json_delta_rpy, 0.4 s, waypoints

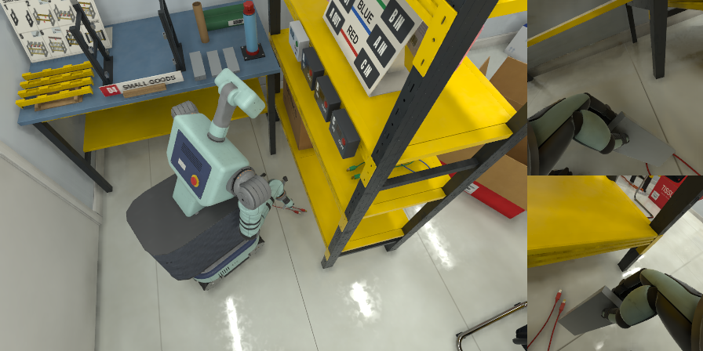R 417 -164 301, 20 25 -95, 6 -97 -25, 8, tips 13 29 104, 18 49 105, 4 50 105. L 402 114 206, 35 -17 -92, -8 -99 15, 9, tips 13 -27 104, 17 -49 105, 4 -49 105. Base. Camera -81 -675 1829, 29 42 -86, 78 -63 -5

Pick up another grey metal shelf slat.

{"right": {"position": {"x": -0.1, "y": 0.0, "z": -0.2}, "grip": 0.00, "thumb": {"thumb_x": 2.5, "thumb_y": 18.9, "thumb_z": -6.9}, "index": {"index_x": -1.0, "index_y": -12.4, "index_z": -5.7}, "middle": {"middle_x": 0.0, "middle_y": -4.7, "middle_z": -1.7}}, "left": {"position": {"x": -0.2, "y": 1.0, "z": -34.8}, "rotation": {"roll": 0.2, "pitch": -0.2, "yaw": 0.1}, "grip": 0.00, "thumb": {"thumb_x": 1.3, "thumb_y": -19.0, "thumb_z": -7.6}, "index": {"index_x": -0.6, "index_y": 11.7, "index_z": -4.8}, "middle": {"middle_x": 0.2, "middle_y": 6.8, "middle_z": -2.9}}, "base": {"forward": 0.1, "left": 0.0, "turn_left": 0.0}}
